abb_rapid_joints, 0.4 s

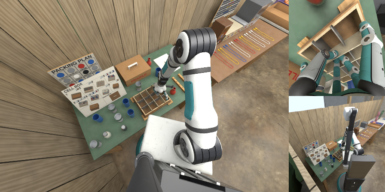R joints -23 48 114 9 19 -122, 462 187 87, -5 3 -100, -73 69 6, 0, tips 0 -6 146, 89 -29 145, 6 7 148, -6 7 147, -99 -32 140. Torso joints 861. Base. Camera 2 203 965, 41 10 -90, 24 -97 0
MoveAbsJ [-23.2,48.4,114.1,8.6,19.3,-121.6], vmax, fine, tool0;
g_MoveTo 0.3;
Set_thumb [0.0,-6.4,145.6];
Set_index [89.1,-29.2,145.2];
Set_middle [5.5,6.9,148.0];
Set_ring [-5.8,7.1,147.1];
Set_little [-99.5,-31.9,140.4];
Set_torso [861.2];
Set_base [0.0,0.0,0.0];

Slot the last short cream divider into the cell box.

MoveAbsJ [-23.2,49.6,113.7,8.9,18.4,-122.0], vmax, fine, tool0;
g_MoveTo 1.3;
Set_thumb [1.0,8.6,136.6];
Set_index [89.6,-29.5,145.0];
Set_middle [-7.5,-6.1,137.0];
Set_ring [5.6,-5.7,136.3];
Set_little [-99.9,-31.9,140.3];
